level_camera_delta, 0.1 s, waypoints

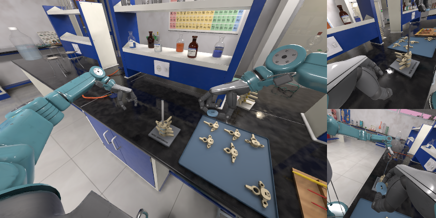R 166 259 276, -27 90 -35, -78 1 62, 18, tips 17 23 106, 17 69 108, 6 44 63. L -190 383 489, 24 88 -40, -85 0 -52, 30, tips 15 -16 124, 15 -78 125, 6 -43 74. Base. Head 23 40. Camera 528, 0 64 77, 100 0 0

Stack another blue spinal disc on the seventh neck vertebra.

R362499610501545500485t500504498i501493498m500500500 L500501500500501500500t500501500i500500500m500500500 B500500500 E499501
